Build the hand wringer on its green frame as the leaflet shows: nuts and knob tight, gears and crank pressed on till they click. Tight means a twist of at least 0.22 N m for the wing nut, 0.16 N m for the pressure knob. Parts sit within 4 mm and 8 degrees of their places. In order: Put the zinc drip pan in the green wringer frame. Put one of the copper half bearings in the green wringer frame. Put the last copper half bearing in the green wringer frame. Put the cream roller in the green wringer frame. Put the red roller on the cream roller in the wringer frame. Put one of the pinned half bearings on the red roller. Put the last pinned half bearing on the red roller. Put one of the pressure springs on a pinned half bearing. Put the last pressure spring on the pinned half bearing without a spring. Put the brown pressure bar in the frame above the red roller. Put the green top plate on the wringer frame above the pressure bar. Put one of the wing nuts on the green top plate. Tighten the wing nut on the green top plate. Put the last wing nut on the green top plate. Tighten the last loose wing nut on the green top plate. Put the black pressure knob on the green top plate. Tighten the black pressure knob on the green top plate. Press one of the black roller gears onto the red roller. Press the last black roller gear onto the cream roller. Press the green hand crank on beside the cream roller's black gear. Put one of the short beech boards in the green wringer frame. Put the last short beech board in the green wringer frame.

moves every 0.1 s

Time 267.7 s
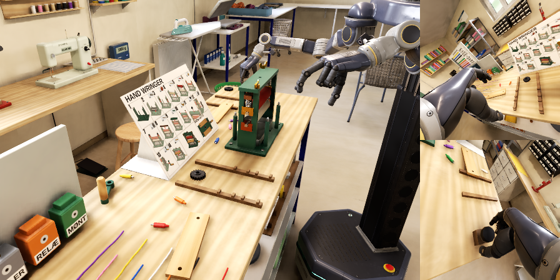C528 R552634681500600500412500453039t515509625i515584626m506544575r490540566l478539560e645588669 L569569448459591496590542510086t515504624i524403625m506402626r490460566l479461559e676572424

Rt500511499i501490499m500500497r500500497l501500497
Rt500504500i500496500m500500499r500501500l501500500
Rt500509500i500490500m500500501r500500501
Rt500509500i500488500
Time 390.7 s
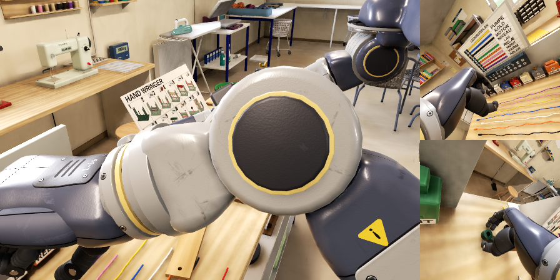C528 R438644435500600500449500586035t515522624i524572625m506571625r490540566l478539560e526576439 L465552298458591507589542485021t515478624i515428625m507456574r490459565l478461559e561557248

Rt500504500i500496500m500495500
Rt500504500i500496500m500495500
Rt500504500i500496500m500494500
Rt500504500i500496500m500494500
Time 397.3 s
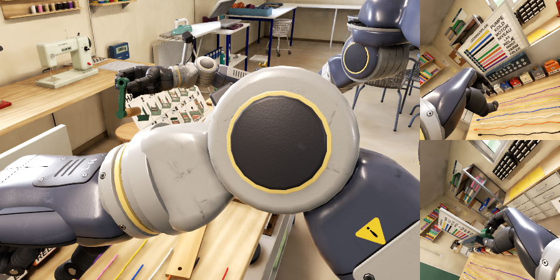C528 R450556437461500408408501539015t514531624i525563625m507559625r490543556l478541551e568586478 L464552298458591507589542485021t515478624i515428625m507456574r490459565l478461559e561558248

R529462495e517482520
R544472494e531491515
R551481493e538496510
R553485492t505528489i496482493e540499506
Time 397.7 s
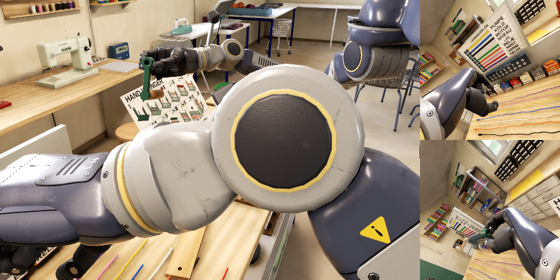C528 R469545434460500408408501540015t514531624i525563625m507559625r490543556l478541551e580580485 L465551298458590507589543485021t515478624i515428625m507456574r490459565l478461559e561557248

R548487492e537500502
R529492494
R510497498
hold
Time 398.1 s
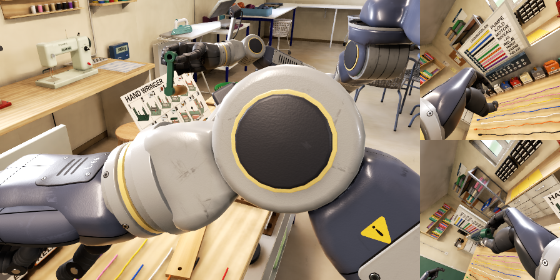C528 R479542432460500408408501540015t515530624i523563625m506559625r490543556l478541551e591580485 L465551298458591507589542485021t515478624i515428625m507456574r490459565l478461559e561557248

Rm499489495
hold
hold
R503499500
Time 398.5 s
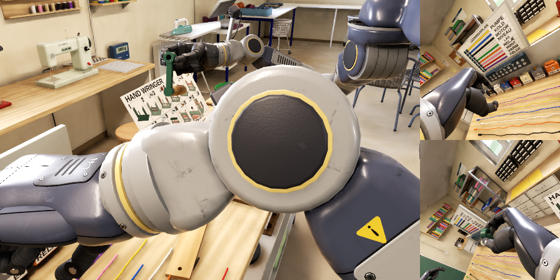C528 R479542433460500408408501540015t515531624i523563625m506559625r490543556l478541551e591580485 L465551298458591507589542485021t515478624i515428625m507456574r490459565l478461559e561557248

R503499500
R502499501
hold
hold
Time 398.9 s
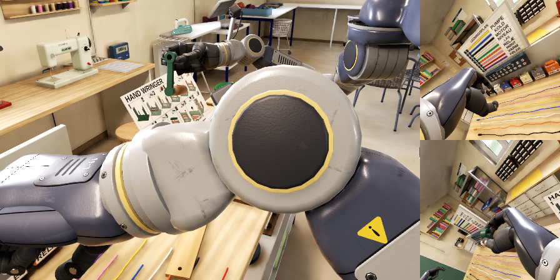C528 R479542433460500408408501540015t515531624i523563625m506559625r490543556l478541551e591580485 L465551298458591507589542485021t515478624i515428625m507456574r490459565l478461559e561557248

hold
B500498500
B499494498
B498487497
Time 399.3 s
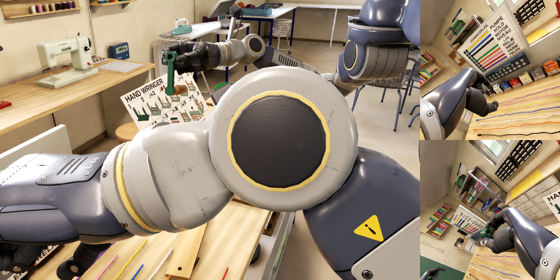C528 R480542434460500408408501540015t515531624i523563625m506559625r490543556l478541551e592580486 L465552300458591507589542485021t515478624i515428625m507456574r490459565l478461559e561557249

B497479495
B497472493
B496466491
B495460490
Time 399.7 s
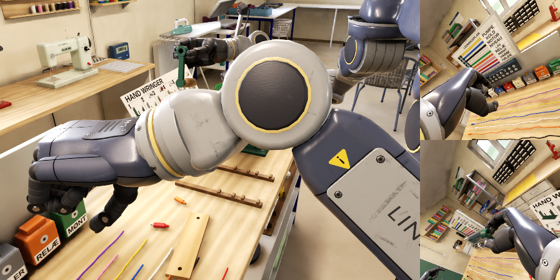C528 R485542451458500409409501542015t515531624i523563625m506559625r490543556l478541551e598581498 L467551317458591508589542483021t515478624i515428625m507456574r490459565l478461559e562557261

B494455488
B493450487
B492446486
B492442485
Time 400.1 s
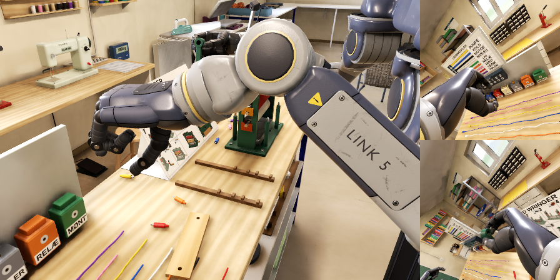C528 R496542477454500411411501546015t515531624i523564625m506559625r490543556l478541551e609581519 L472552344459591510588542479021t515478624i515428625m507456574r490459565l478461559e565557284

B492438484
Rt502528489i497481492 B491435483
B491433482
B491432482
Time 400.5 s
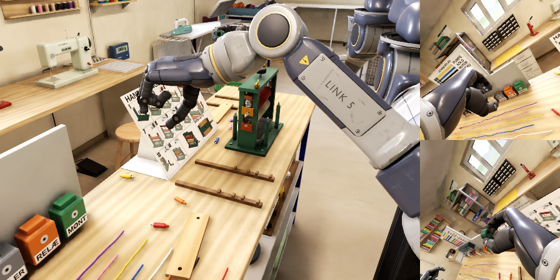C528 R511542511449500414414501551015t514531624i522563625m506559625r490543556l478541551e626580546 L480552379459591512587542474021t515478624i515428625m507456574r490459565l478461559e569557313

B491432483
B491432483
B491433483
R501499499 B491435483
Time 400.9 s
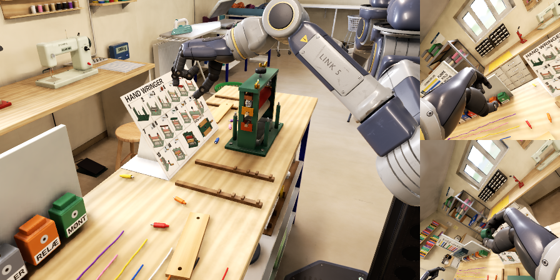C528 R528542545445500417417501555015t514531624i522563625m506559625r490543556l478541551e645580573 L490551415460591514585542470021t515478624i515428625m507456574r490459565l478461559e575557344

B491438483
B491441484
B492444486
B493449487
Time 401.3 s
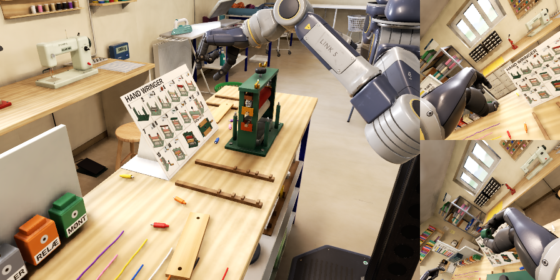C528 R545542573441500419419501559015t514531624i522563625m506559625r490543556l478541551e663580597 L501551445461591516584542466021t515478624i515428625m507456574r490459565l478461559e582557371

B494454488
B495459489
B496465491
B496471493
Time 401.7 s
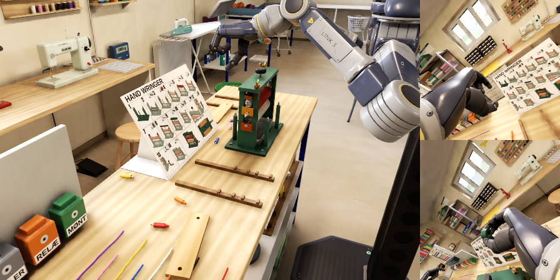C528 R556542592438500421421501562015t514531624i522563625m506559625r490543556l478541551e676580612 L508551466461591517583542463021t515478624i515428625m507456574r490459565l478461559e588557390

B497478494
B498485496
B499492498
hold
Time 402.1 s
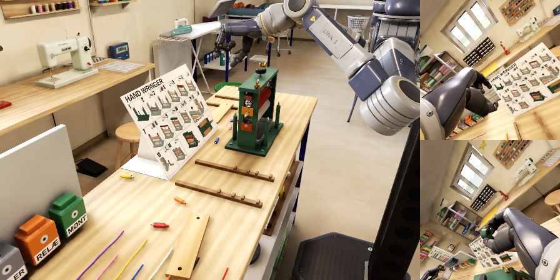C528 R560542598438500422422501562015t514531624i522563625m506559625r490543556l478541551e681580618 L511551472461591517582542462021t515478624i515428625m507456574r490459565l478461559e590557397

hold
hold
hold
Rt504528489m500490496
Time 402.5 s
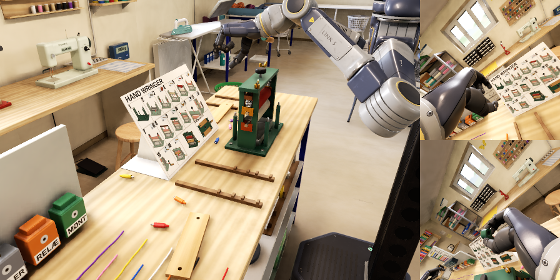C528 R559542597438500422422501562015t514531624i522563625m506559625r490543556l478541551e681580618 L510552471461591518582542462021t515478624i515428625m507456574r490459565l478461559e590557397

hold
hold
hold
hold
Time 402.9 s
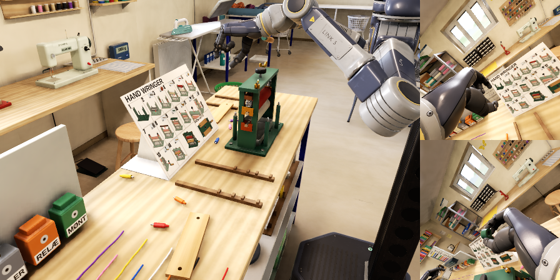C528 R560542597438500422422501562016t514531624i522563625m506559626r490543556l478541551e681580618 L510551471461591518582542462021t515478624i515428625m507456574r490459565l478461559e590557397

R504520499502498499500
R507541499503497498500
R508547499503496498500e505529472
R507547499504496498500e504523474
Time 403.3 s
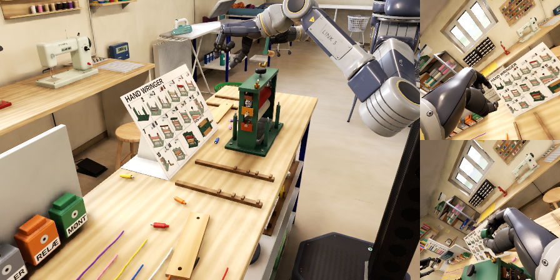C528 R562559597441505419419500559016t514531624i522563625m506559626r490543556l478541551e683590610 L511551471461591518582542462021t515478624i515428625m507456574r490459565l478461559e590557397

R507547498504496498500e503520475
R507547498504495498500e502518477
R507548499504495498500e501515479
R507548499504496498500e500512481
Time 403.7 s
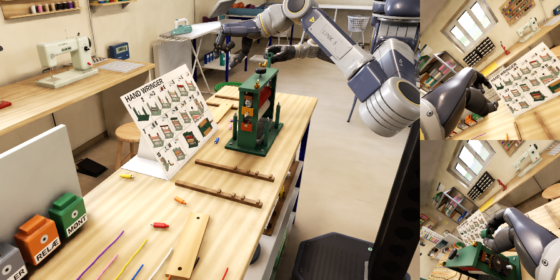C528 R565581596447511416415499553016t514531624i522563625m506559626r490543556l478541551e684598598 L510551471461591518582542462021t515478624i515428625m507456574r490459565l478461559e590557397

R507547499505496497500
R507547499505496497500
R507547499504496498500
R507547499504496498500e497506491
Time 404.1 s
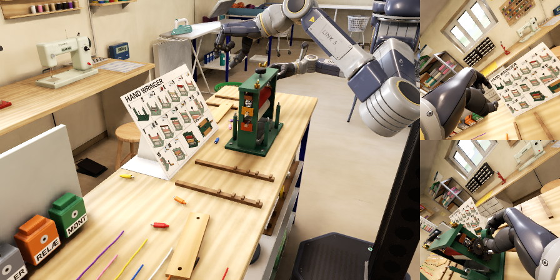C528 R568603595453518414412499548016t514531624i522563625m506559626r490543556l478541551e683603590 L510551471461591518582542462021t515478624i515428625m507456574r490459565l478461559e590557397

R507546499504496497500e497503495
R506543497504496498500e495503496
R501531490503497499500
R497517485502498499500
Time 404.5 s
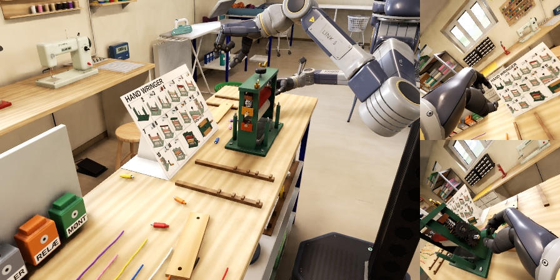C528 R569620592457523413410499544016t514531624i522563625m506559626r490543556l478541551e681605587 L510551471461591518582542462021t515478624i515428625m507456574r490459565l478461559e590557397

R496507486
R498501492
R499499497
hold
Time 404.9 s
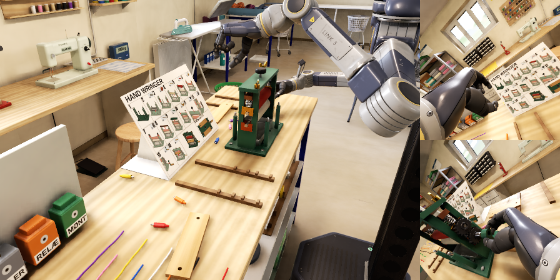C528 R567621589458524413410499543016t514531624i522563625m506559626r490543556l478541551e681606585 L510551471461591518582542462021t515478624i515428625m507456574r490459565l478461559e590557397

hold
hold
hold
hold
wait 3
